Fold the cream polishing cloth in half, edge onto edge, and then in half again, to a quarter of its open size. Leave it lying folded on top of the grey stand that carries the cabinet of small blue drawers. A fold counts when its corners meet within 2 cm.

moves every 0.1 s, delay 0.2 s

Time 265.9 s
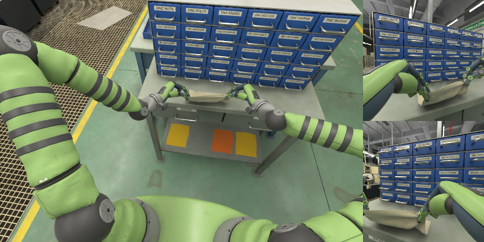C555 R553651391445568548513450586000t516533646i514546646m507536568e653605283 L505653391569566528487550414000t514465646i523456645m506463567e408555333

hold
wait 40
R501502502497500501500 L502501509498500501500
R502504506495500501500e496491506 L504504518495500501500
R503506511491500501500e493482511 L507505527491500502500
R504506515489500501500e489475515 L507506531488500502500
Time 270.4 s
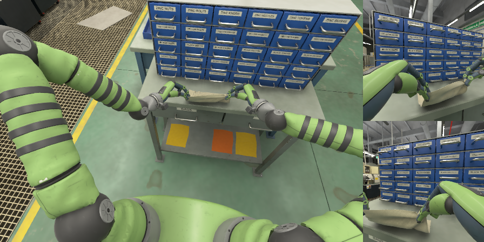C555 R553652392445569546513452587000t516533646i514546646m507536568e653604283 L505653394569567526487547413000t514465646i523456645m506463567e409556334

R504506519486500502500e484463519 L507505532486500502500
R505507521484500503500e479457522 L506506533485500502500
R505508523483500503500e474453525 L505507532484500502500
R505508524483500502500t499511499i502486494 L505508530483500503500
R505510523484500502500t499512499i503485493m500500499 L505511527484500503500
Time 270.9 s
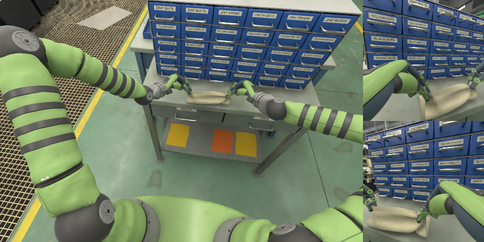C555 R551660405442575532515471595000t516533646i514546646m507536568e642595296 L504661413567573512485529406000t514465646i523456645m506463567e407562343

R505511521486500502500t499514499i503483493 L504512524485500503500
R505513519487500502500t500515499i504482492 L503514520487500502500
R504514516488500501500t499510499i502486494 L502515517489500502500
R504515514490500500500t499509499i501488494 L502516514490500502500
R502514511491500500500t498511499i500487494 L502515512491499502500
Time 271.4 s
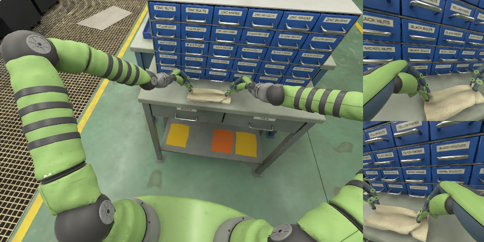C555 R553665411440578519515488598000t517533646i517545646m507536567e631581306 L506666420565576498484512402000t514465646i523456645m506463567e409567348

R503510507t500509500i502488495 L501511507
R502506504
L500502500499500500500
Rt500509499
hold
